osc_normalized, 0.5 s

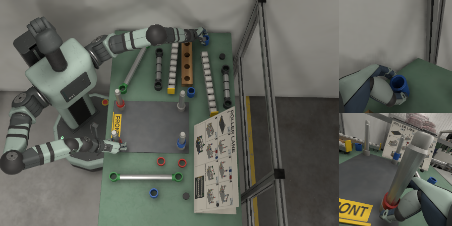R 411 -14 57, -21 44 -87, 90 43 0, 54, tips 13 5 105, 20 72 106, 5 72 106, -9 34 54. L 287 710 31, 43 30 -85, 58 -82 0, 33, tips 13 -17 104, 20 -63 105, 5 -63 105, -9 -34 52. Base. Camera 914 -200 1656, -26 27 -93, 69 72 2

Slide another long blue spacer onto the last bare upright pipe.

[0.027, -0.063, 0.352, -0.067, -0.030, -0.038, -0.34, 0.000, 0.000, 0.000, 0.000, 0.000, 0.000, 0.000, 0.000, 0.000, 0.000, 0.000, 0.000, 0.034, -0.053, 0.356, 0.000, 0.004, -0.180, 0.54, 0.000, 0.000, 0.000, 0.000, 0.000, 0.000, 0.000, 0.000, 0.000, 0.000, -0.007, -0.020, 0.000, 0.000, 0.000]
